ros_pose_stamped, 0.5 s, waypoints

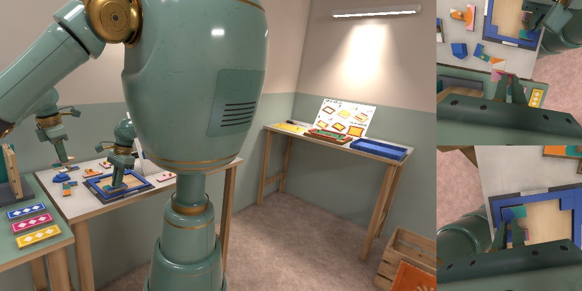R 285 127 44, -3 25 -97, 100 9 0, 11. L 338 278 167, -1 -18 -98, -100 2 0, 11. Base. Camera -574 494 516, 65 -69 -32, -71 -70 8
right_pose: {position: {x: 0.2851, y: 0.1266, z: 0.0442}, orientation: {x: -0.670, y: -0.732, z: -0.085, w: 0.095}}
right_gripper: {position: 0.0107}
left_pose: {position: {x: 0.3384, y: 0.2783, z: 0.1670}, orientation: {x: 0.696, y: -0.712, z: 0.062, w: 0.066}}
left_gripper: {position: 0.0106}
base: {forward: 0.0000, left: 0.0000, turn_left: 0.000}

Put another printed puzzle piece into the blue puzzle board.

right_pose: {position: {x: 0.2833, y: 0.1264, z: 0.0404}, orientation: {x: -0.670, y: -0.732, z: -0.085, w: 0.095}}
right_gripper: {position: 0.0000}
left_pose: {position: {x: 0.3383, y: 0.2783, z: 0.1671}, orientation: {x: 0.696, y: -0.712, z: 0.062, w: 0.066}}
left_gripper: {position: 0.0000}
